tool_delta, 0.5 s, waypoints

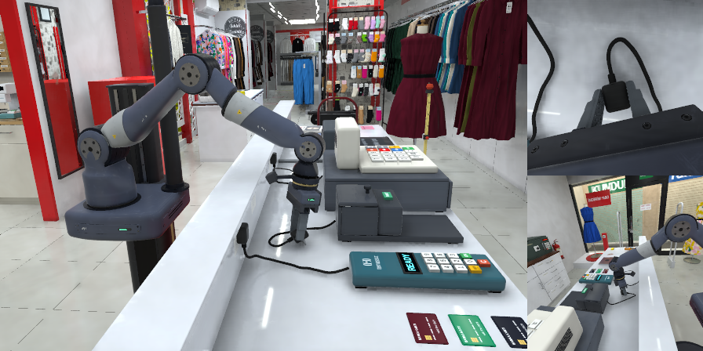R 69 446 971, -16 99 -5, -25 0 97, 35. Camera 482, -1 29 96, 100 4 0

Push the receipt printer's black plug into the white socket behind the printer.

R493500487510498435465
